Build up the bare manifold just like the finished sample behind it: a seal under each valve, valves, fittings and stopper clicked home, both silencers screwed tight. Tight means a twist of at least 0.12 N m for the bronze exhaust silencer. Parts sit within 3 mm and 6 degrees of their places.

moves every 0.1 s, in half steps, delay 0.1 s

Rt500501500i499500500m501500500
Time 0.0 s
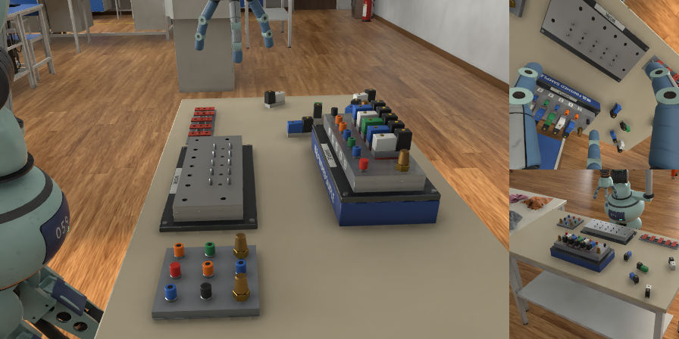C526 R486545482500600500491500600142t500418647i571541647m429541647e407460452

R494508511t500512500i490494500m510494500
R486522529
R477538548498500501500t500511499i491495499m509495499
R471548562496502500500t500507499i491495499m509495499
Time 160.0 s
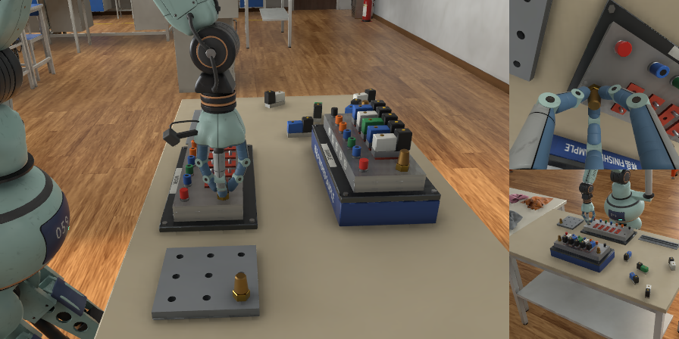C526 R480600439500600499510501599013t500485647i513507647m488507647e426469443

R498500501500606500500
R498500501499604498500
R498500501499604498500
R499500503500604500500
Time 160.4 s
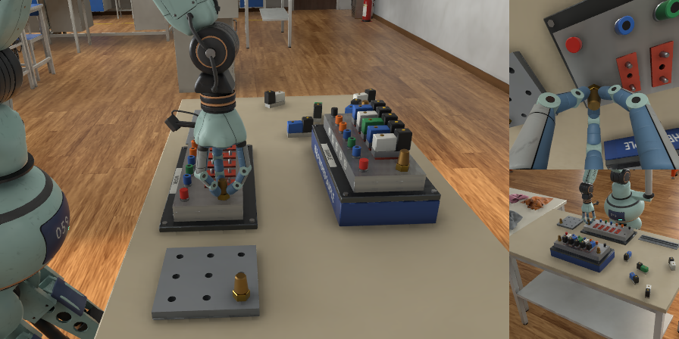C526 R480600438500600499579500562013t500485647i513507647m487507647e426469443

R501500502500606500500
R500500500500604500500
R499500503499604498500
R501500502499604498500
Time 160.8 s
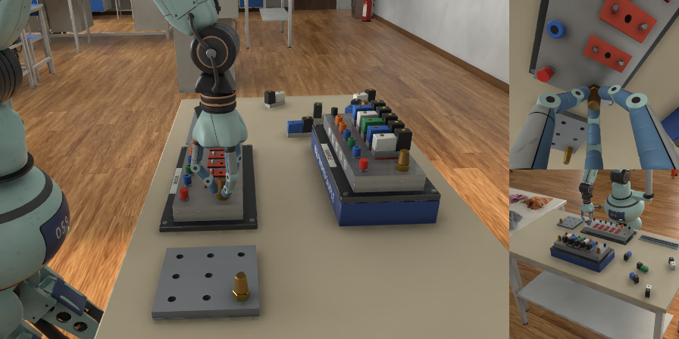C526 R480600438500600499599500487013t500485647i513507647m487507647e426469443

R501500502500606500500
R501500502500604500500
R501500502499606498500t500515492i483488489
R501498502499606498500
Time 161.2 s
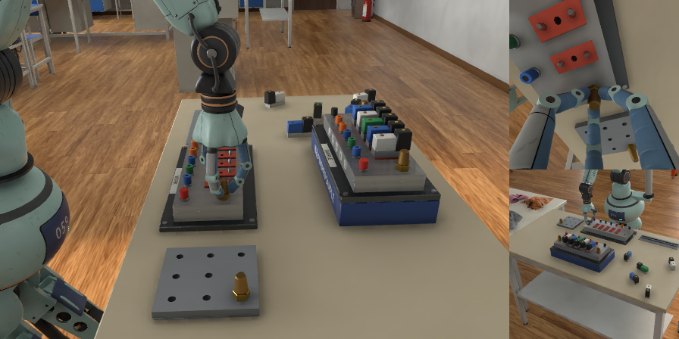C526 R480600439499600499559500420013t500486647i513508647m487507647e426470443

R501498502499602498500
R500500500499604498500
R500498500499606498500
R501498502500604500500
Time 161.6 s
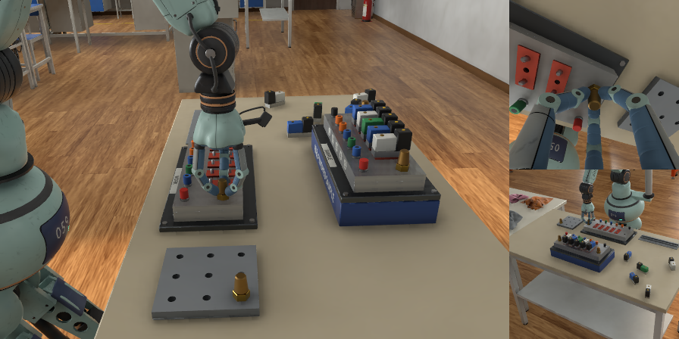C526 R480600439500600499485499401013t500486647i513507647m487507647e426469443

R501500502500606500500
R500498500499606498500
R500498500499606498500
R500498500500606500500
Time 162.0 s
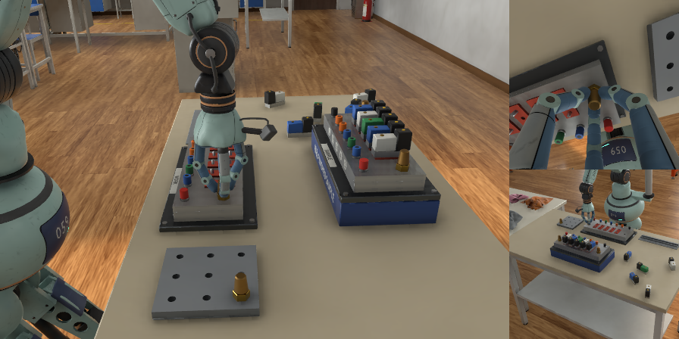C526 R480600439500600499418500443013t500486647i513507647m488507647e426469443

R500498500500580500500
R500498500500536500500
R500498500500508500500
hold
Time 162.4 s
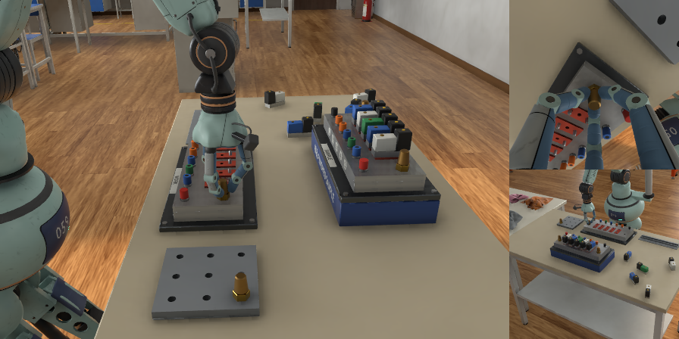C526 R480600439500600500401500485013t500486647i513507647m488507647e426469443

hold
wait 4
R500498500500496500500t500507497i491494496m510494495
R500498500500484500500t500499500i499500500m501500500
R500498500500452500500t500498500i502501500m498501500
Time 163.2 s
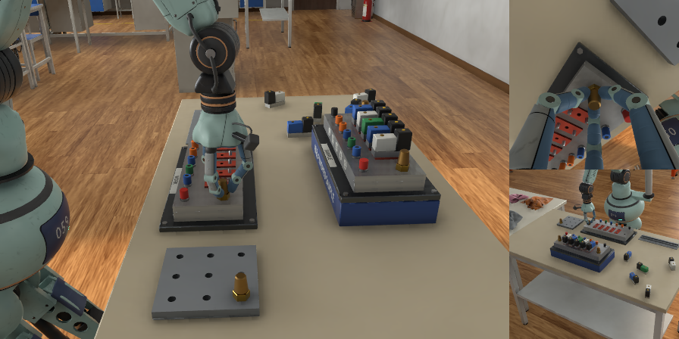C526 R480600439500600500402500482014t500485647i513508647m487507647e426469443

R500500500500422500500t500496500i504502500m497502500
R500500500500404500500t500494499i506502499m494504499
R500500500501396502500t500494499
R500500500501390502500t500497500m497502500
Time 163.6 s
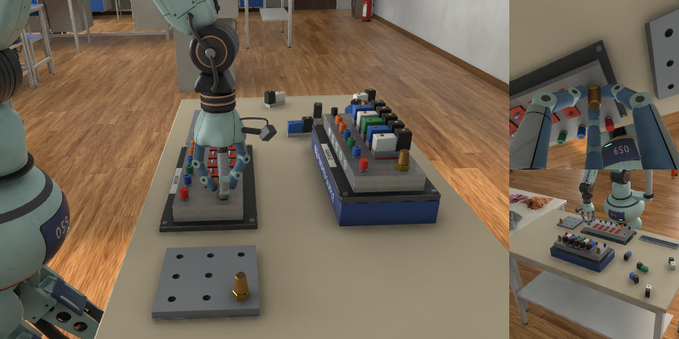C526 R480600439500600499430500429024t500480647i518510647m483510647e426469443

R500500500500392500500i501501500m499501500
R500500500500392500500
R500500500501390502500
R500500500501392502500
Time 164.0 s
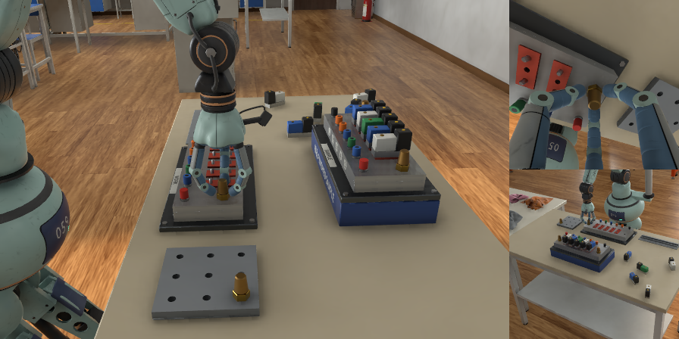C526 R480600439500600499506499400028t500478647i519511647m481511647e426469443

R500500500502392499500
R500500500502390499500
R500500500501390502500
R500500500499392503500
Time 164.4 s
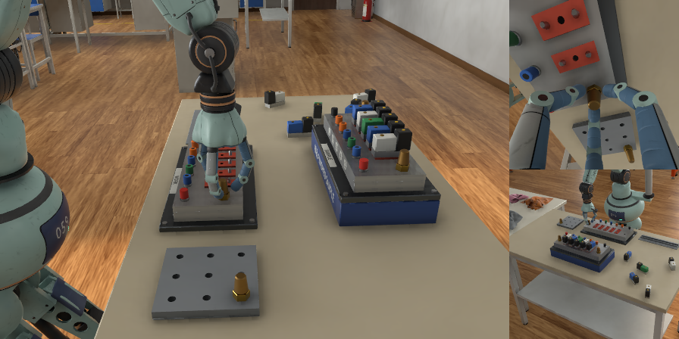C526 R480600439500600500577500436028t500478647i519511647m481511647e426469443

R500500500500390500500
R500500500500388500500
R500500500500390500500
R500500500501390502500
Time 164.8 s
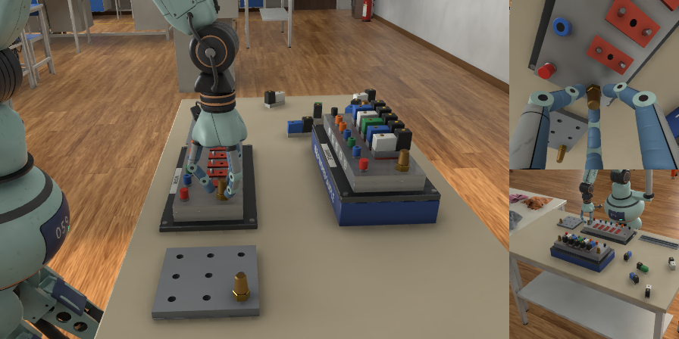C526 R480600439500600499599500515028t500478647i519511647m481511647e426469443

R500500500501390502500
R500500500500390500500
R500500500500392500500
R500500500500390500500
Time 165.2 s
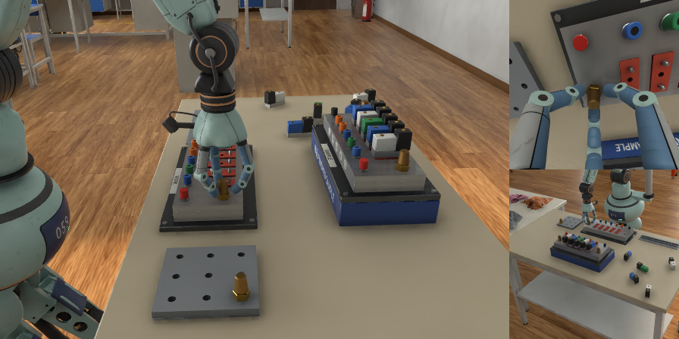C526 R480600439500600500555500583028t500478647i519511647m481511647e426469443

R500500500500392500500
R500500500500392500500
R500500500501390502500
R500500500499390503500
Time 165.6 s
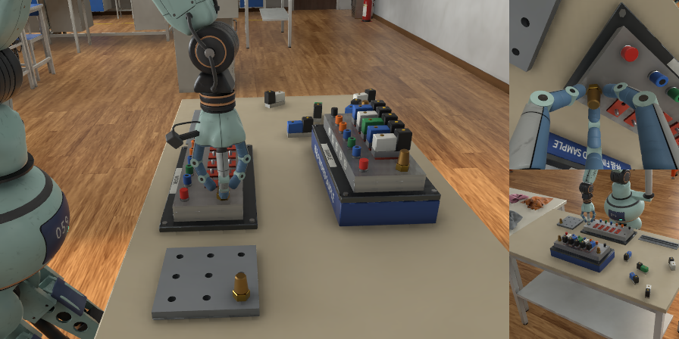C526 R480600439500600500476500597028t500478647i519511647m481511647e426469443

R500500500500390500500
R500500500500392500500
R500500500500400500500
R500500500500438500500
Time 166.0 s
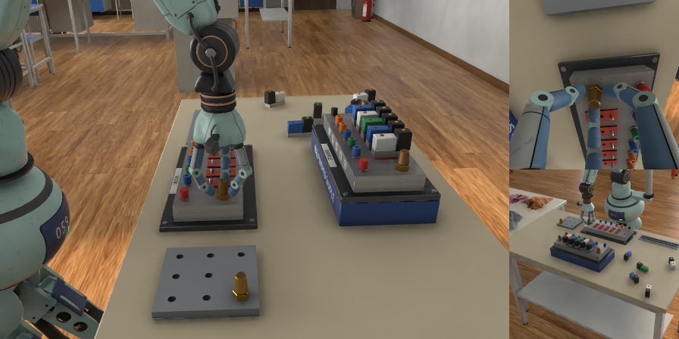C526 R480600439500600499412500548028t500478647i519511647m481511647e426469443

R500500500500478500500
hold
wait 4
R500502500
hold
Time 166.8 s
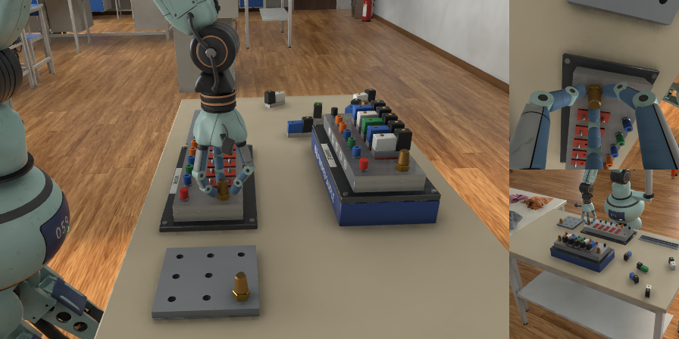C526 R480600439500600499405500531028t500478647i519511647m481511647e426469443

hold
hold
Rt500505500i495497500m504497500
hold
Rt500505500i495497500m504497500
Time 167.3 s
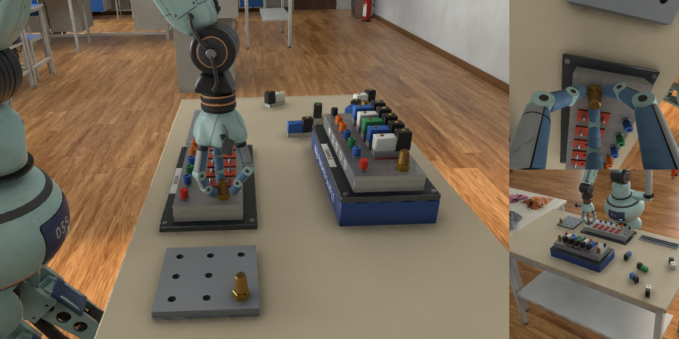C526 R480600439500600499405500531024t500480647i518510647m482510647e426469443

Rt500505500i495497500m505498500
Rt500505500i495497500m505498500
Rt500501500i499500500m505498500
R500500500500514500500t500504498i495497497m504498498
